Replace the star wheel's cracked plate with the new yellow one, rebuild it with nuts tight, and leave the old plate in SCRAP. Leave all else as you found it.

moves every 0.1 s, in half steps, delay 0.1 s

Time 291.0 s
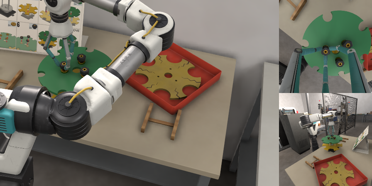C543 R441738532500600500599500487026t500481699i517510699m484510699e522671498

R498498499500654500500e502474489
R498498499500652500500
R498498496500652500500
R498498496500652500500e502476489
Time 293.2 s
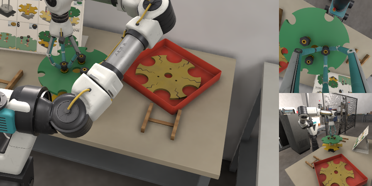C543 R441738533500600500406500533026t500481699i517510699m484510699e519652491

R497498498500494500500t500499500i501501500m499501500
R497498498500492500500t500499499i501501499m499501499
R497500498500480500500t500499499i502501499m499501499
R498500496500462500500t500498500i502501500m498501500
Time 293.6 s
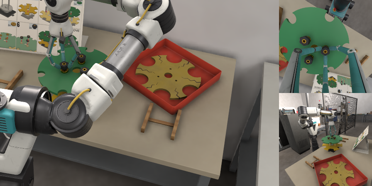C543 R441737533500600500405500530030t500478699i518511699m481510700e519652492

R499498497500426500500t500494500i505503500m495503500
R499498497500390500500t500493501i505502501e510526506
R498498499501366498500t500496501i504502501
R498498499501354498500m498501500
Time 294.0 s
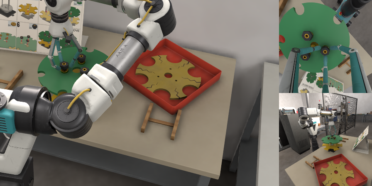C543 R441737532500600500400500496041t500472699i523513699m477513699e520655492

R498498499501350498500
R497498498500348500500e509532508
R498498499500346500500
R497498498500346500500
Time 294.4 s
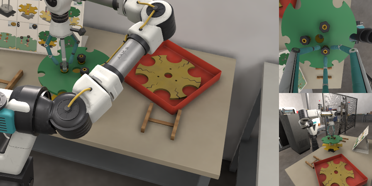C543 R441737532500600500434500424044t500472700i524514700m475514699e521660494

R497498498501346498500
R498498496501348498500e509526505
R498498496501348498500
R498498496500348500500
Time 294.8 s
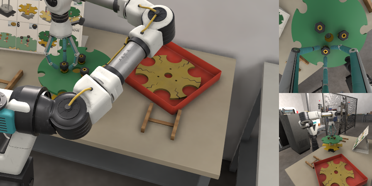C543 R441738532500600500514500401044t500472700i524514700m475514699e521664496

R498498499500346500500
R498500499500346500500e507526504
R498498499500346500500
R497498498501348498500
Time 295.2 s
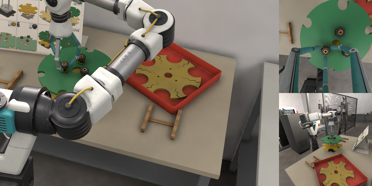C543 R441738532500600500584500445044t500472700i524514700m475514699e522669497

R497498498500348500500
R497498498500348500500
R498498499500346500500e505524503
R498498499500346500500
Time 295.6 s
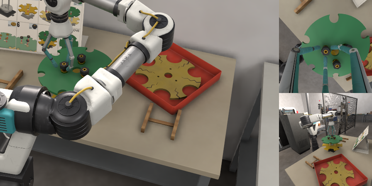C543 R441738532500600500596500527044t500472700i524514700m475514699e522672498

R498498499500346500500
R497498498500348500500t500504500i498498500m502499500e503518502
R497498498500348500500t500509500i493496500m507496500
R497498498501354498500t500506500i491495500m509495500
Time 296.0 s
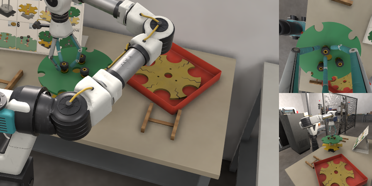C543 R441738532500600500543500590043t500473700i524514700m476514699e522676499

R497498498501384498500t500506500i495498500m504498500
R498498499500430500500t500503499
R497498498500508500500t500509497i490494496m510495497
R498498499500578500500t500515494i482488492m519489492e503490495
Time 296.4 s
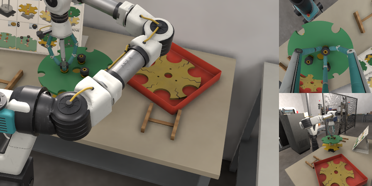C543 R441738532500600500477500597029t500480700i518511700m481511700e522678500

R498498499500628500500t500519493i476485490m525486490
R497496498500650500500i476487490m522486491
R497496498500658500500e505482491
R497496498500660500500i476488490
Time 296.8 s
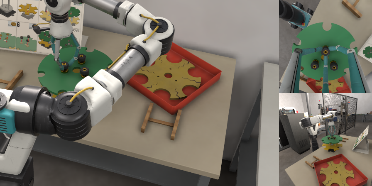C543 R441738532500600500530500595026t500482699i517509699m483511699e522676499

R497496498500660500500
R499496497500660500500e506476490
R499496497500660500500
R499496497500662500500
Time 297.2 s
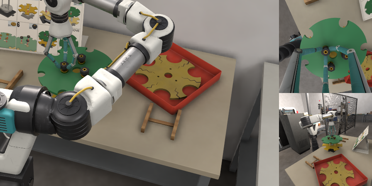C543 R441738533500600500593500537026t500482698i517510699m483511699e522673498

R498496496500662500500
R498496496500662500500i475489490m521485491e501478491
R498496496500662500500
R498496496500660500500e503472488
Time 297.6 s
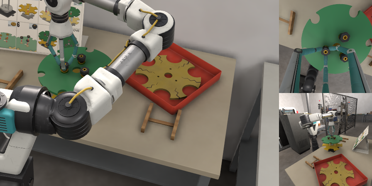C543 R441738533500600500587500450026t500482698i517510699m483510699e522669497

R498496496500660500500
R498496496500660500500
R496496495500662500500e500472488
R496496495500662500500
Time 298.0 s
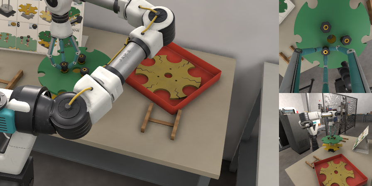C543 R441738533500600500515500401026t500481698i516510699m483510699e522665496

R495496497500662500500
R495496497500662500500e495470490
R495496497500662500500
R495496497500660500500
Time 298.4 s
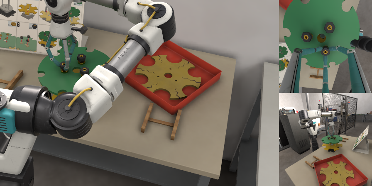C543 R441738532500600500424500435026t500481699i516510699m483510699e520658494

R497496498500660500500e495466485
R497496498500654500500t500514496i482492494m517489494
R497496498500614500500t500505499i494497498m506496498
R497496498500570500500t500499500i501500500m499500500
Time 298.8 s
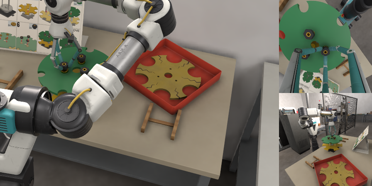C543 R441738532500600500400500506026t500481699i516510699m482510699e519654492

Rt500499500m499500500
Rt500498500i501501500m499501500
Rt500498500i502502500m499501500
Rt500495500i505504500m495503500
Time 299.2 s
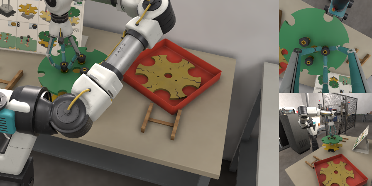C543 R441738532500600500406500535030t500479699i518510699m480511699e518652492

Rt500495500i506503500
Rt500496500
R498498499500494500500
R498498499500456500500t500499500
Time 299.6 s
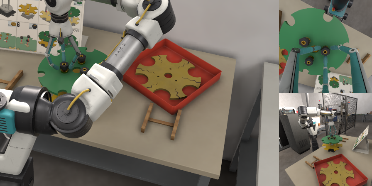C543 R441738532500600500407500536042t500473699i524514699m476514699e518652492

R498498499500408500500
R498498499500368500500e514532508
R497498498500350500500
R497498498500344500500
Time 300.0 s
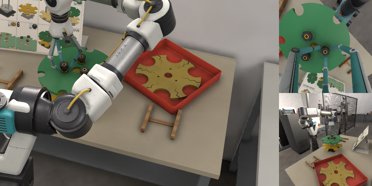C543 R441738532500600500400500497043t500472699i524514699m476514699e520655493

R497498498501340498500
R498498499500340500500e509532508
R498498499500340500500
R498498496500340500500
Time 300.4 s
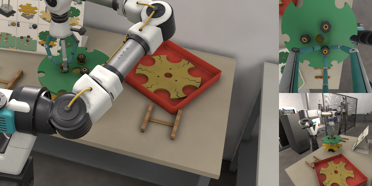C543 R441738532500600500438500421043t500472699i524514699m476514699e521661495

R498498496503340499500
R497498498502340501500e509530505
R497498498500340500500
R498498499501340498500
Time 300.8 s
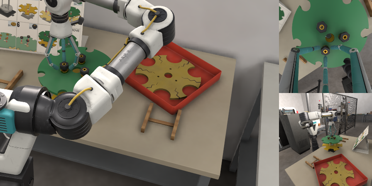C543 R441738532500600500523500403043t500472699i524514699m476514699e522665496

R498498499501338498500
R497498498500338500500e507524504
R498498496500340500500
R498498499500340500500
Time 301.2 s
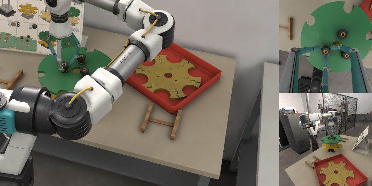C543 R441738532500600500590500457043t500472699i524514699m476514699e522670497

R498498499500340500500
R498498499500340500500e505524503
R497498498500340500500
R497498498501340498500
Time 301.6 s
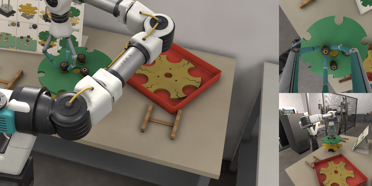C543 R441738532500600500590500543043t500472699i524514699m476514699e522673498

R497498498501340498500t500501500i499499500m502499500e502522504
R497498498500340500500t500507500i494497500m507496500
R497498498500344500500t500502500i499500500m501500500
R498498499500374500500t500505499i493496498m507496498
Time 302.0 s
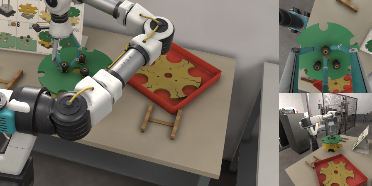C543 R441738532500600500523500597039t500474699i522513699m478512699e522677499

R498498499500420500500t500511497i485491495m515491495e507508497
R497498498500498500500t500519495i477486492m523486492
R498498496500572500500t500514496i482489494m519490493
R498498496500624500500
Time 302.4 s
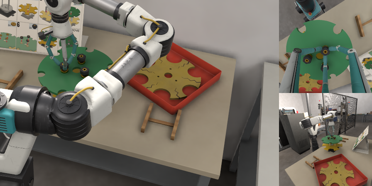C543 R441738533500600500477500597026t500481698i516510698m483509698e522678499

R497498498500648500500m519489493e505480491
R497498498500658500500i481490493
R497498498500660500500t500513496m519488493
R497498498500660500500t500514496i480489493
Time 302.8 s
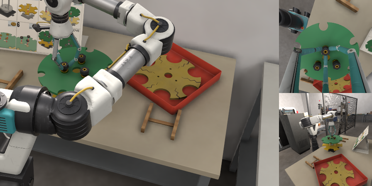C543 R441738532500600500545500590026t500481698i517509698m483510698e522675499

R497498498500660500500t500515495i478488492m521487492e505482491
R497498498500662500500
R497498498500662500500
R497498498500662500500e506478490
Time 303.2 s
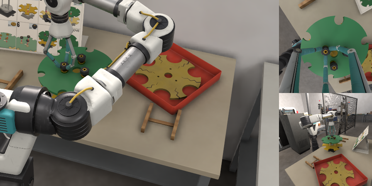C543 R441738533500600500599500510026t500481698i517510698m484510698e522672498

R497498498500662500500
R497498498500662500500
R498498496500660500500e502476489
R497498498500660500500i477490491m519486492
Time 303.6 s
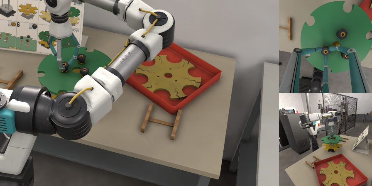C543 R441738532500600500578500437026t500481698i517509698m484510698e522668497

R497498498500660500500
R498498496500662500500e503474488
R497498498500662500500
R498498496500662500500
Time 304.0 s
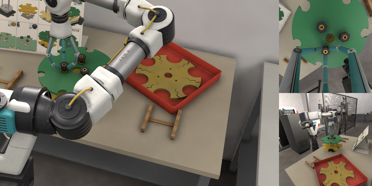C543 R441738532500600500500500400026t500481698i517509698m484509698e521664496

R497498498500662500500e498470487
R497498498500662500500
R497498498500660500500
R497498498500660500500
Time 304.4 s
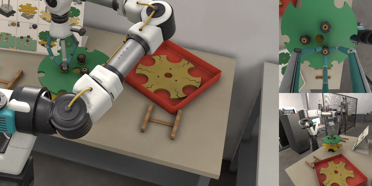C543 R441738532500600500421500438026t500480698i516509698m483509698e520659494

R497498498500656500500t500512496i482492494m517491494e494468487
R497498498500624500500t500505499i493497498m507496498
R498498499500582500500t500499500i501500500m500501500
R499498497500544500500t500499500i501501500m499500500
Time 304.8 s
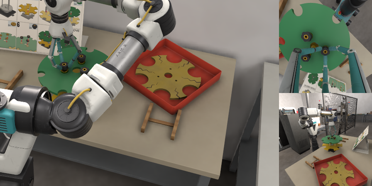C543 R441738532500600500402500517026t500480698i516509698m483509698e519654492

Rt500498500i501501500m499500500
Rt500498500i501501500m498500500
Rt500497500i503502500m497501500
Rt500498500
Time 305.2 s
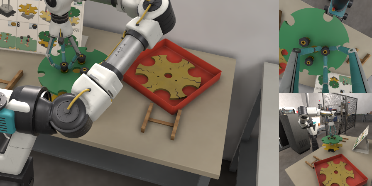C543 R441738532500600500407500536031t500477698i518510698m481511699e519653492

Rm497501500
R497498498500476500500t500498501i502502501m498502501
R497498498500430500500t500497501i503502501m498502501
R497498498500386500500
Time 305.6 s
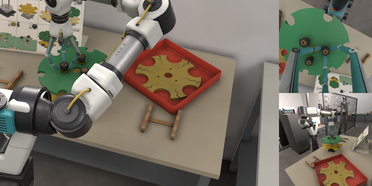C543 R441738532500600500406500534038t500475698i521512698m477512699e519653492

R498498499500358500500m499501500
R498498499501346498500t500499500e514534508
R498498499503342499500
R497498498500340500500
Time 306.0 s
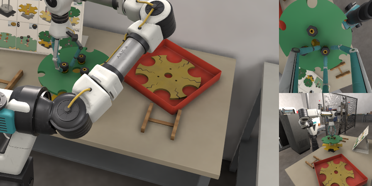C543 R441738532500600500406500466043t500472699i524514699m476514700e520658494

R497498498500340500500e510530506
R497498498500340500500
R498498499501338498500
R497496498501338498500
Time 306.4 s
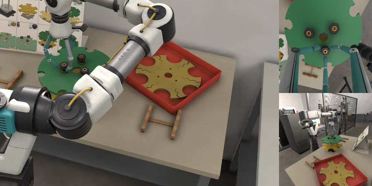C543 R441738532500600500468499405043t500472699i524514699m476514699e521663495

R497498498501338498500e508530507
R497498498500340500500
R499498497500340500500
R499498497500340500500e510528503
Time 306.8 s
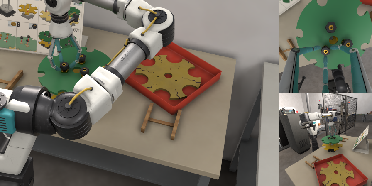C543 R441738532500600500554500416043t500472699i524514699m476514699e522667497

R498498499500340500500i501500501
R497498498500340500500
R497498498500340500500e505524503
R498498499500338500500
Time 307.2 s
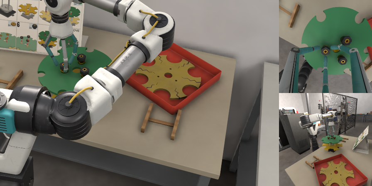C543 R441738532500600500600500500044t500472699i525514700m476514699e522672498

R498498499500338500500
R497498498500338500500e502522504
R497498498500340500500
R497498498501340498500t500504500i495497500m504498500
